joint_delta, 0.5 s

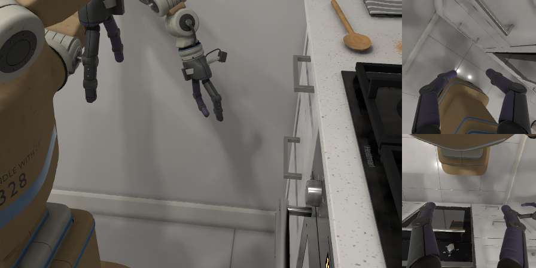R joints 164 -19 -111 51 69 115 -135, 279 54 905, 0 0 -100, 0 100 0, 126, tips 0 -74 146, 0 74 147. L joints 2 117 17 127 -53 13 -89, 416 386 643, 33 -17 -93, 55 -76 34, 57, tips 0 41 146, 0 -32 147. Torso joints 126. Camera 543 -623 1245, -13 83 -55, 99 15 0

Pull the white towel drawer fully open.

R500500500500499500500500 L362499539486616329664487t500490500i500502500
